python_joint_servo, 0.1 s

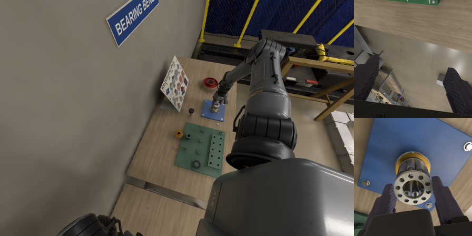R joints -19 96 -57 75 -15 20 135, 127 -739 965, 0 0 -100, -73 -68 0, 55. L joints 118 19 -123 135 -70 43 11, 200 189 1239, -53 37 -76, -15 -93 -35, 94. Torso joints 649. Base. Head -66 60. Camera 187 -61 1765, 20 -45 -87, -91 -41 0
right.servo_j([-0.330, 1.671, -0.995, 1.304, -0.257, 0.353, 2.354])
right.gripper.move(0.055)
left.servo_j([2.056, 0.329, -2.138, 2.353, -1.213, 0.742, 0.195])
left.gripper.move(0.094)
torso.move(0.649)
base.move(0.000, 0.000, 0.000)
head.move(-1.151, 1.052)

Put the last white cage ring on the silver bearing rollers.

right.servo_j([-0.328, 1.654, -0.987, 1.290, -0.267, 0.349, 2.343])
right.gripper.move(0.045)
head.move(-1.149, 1.051)
